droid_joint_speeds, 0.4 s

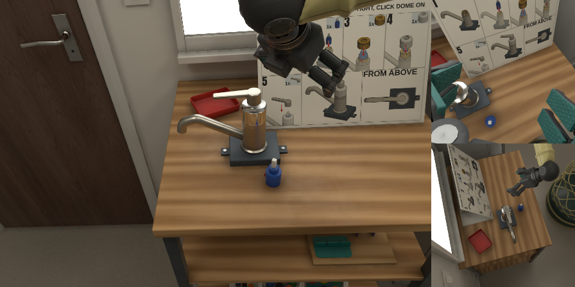R joints 134 24 63 105 94 95 131, 737 -94 1108, 39 -48 -78, -86 -50 -12, 112. Torso joints 505. Camera 272 209 1450, 70 -19 -69, -33 -94 -7

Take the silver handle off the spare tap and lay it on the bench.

[-0.22, -0.22, 0.00, -0.66, 0.45, 0.15, 0.30, 0.00, 0.000]
